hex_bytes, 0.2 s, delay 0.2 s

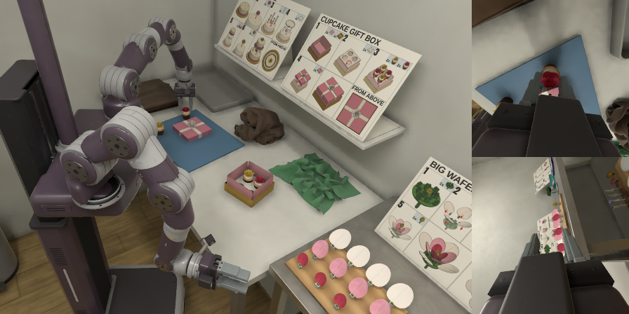R 66 863 545, 95 0 -32, 0 100 0, 47. L -195 916 1509, 0 100 1, 100 0 6, 38. Base. Camera 983, 3 62 78, 100 -5 0

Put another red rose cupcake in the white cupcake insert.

8008008008008008007EA7E98045FC800800800A1D800800800
